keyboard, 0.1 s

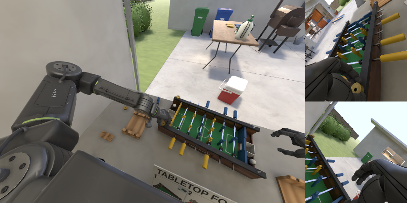R 472 387 138, 1 91 41, 2 -41 91, 38, tips 12 14 105, 20 64 105, 5 65 105, -8 34 56, -18 33 50. L 58 505 280, -1 100 0, -98 -1 -18, 18, tips 12 -25 104, 19 -54 105, 6 -57 105, -8 -35 48, -18 -35 44. Base. Camera 610, 0 75 66, 100 0 0

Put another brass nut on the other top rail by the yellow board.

R> x1 L> f1 x15
